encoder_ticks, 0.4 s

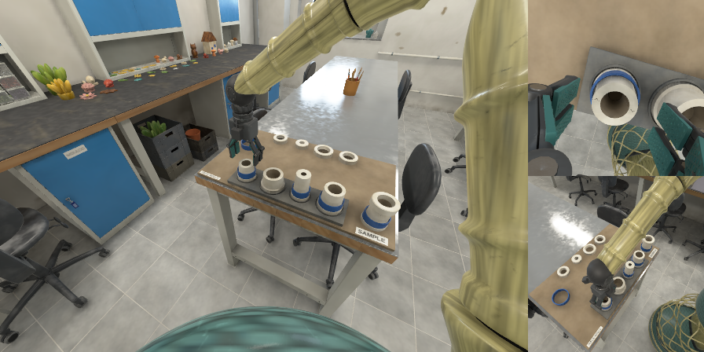R joints 139 4 40 99 -34 -55 79, 701 76 987, 0 0 -100, -46 -89 0, 87. Torso joints 545. Base. Camera 134 1 1401, 74 1 -67, 2 -100 0
3635,2091,2500,3170,1662,1425,2946,87,545,0,0,2048

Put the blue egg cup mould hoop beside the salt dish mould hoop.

3602,2074,2480,3182,1644,1476,2960,87,546,0,0,2048
